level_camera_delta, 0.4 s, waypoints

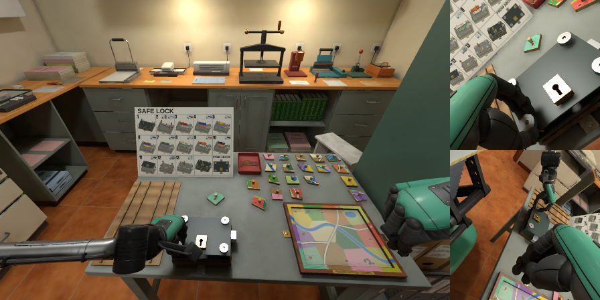R 289 314 155, 0 100 0, -100 0 8, 0, tips 16 60 118, 23 46 124, 5 41 120, -10 42 59, -22 41 53. L -132 519 260, 0 100 0, -14 0 -99, 17, tips 16 -30 124, 23 -61 125, 6 -63 125, -10 -41 57, -21 -41 52. Base. Head 6 34. Camera 1397, 0 60 80, 100 1 0

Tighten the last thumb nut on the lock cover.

R500500500t500496502i499498499m500503502l500500500 L499500500500569500485t499489497i499503499m500505498r500498499l500500500 B500500500
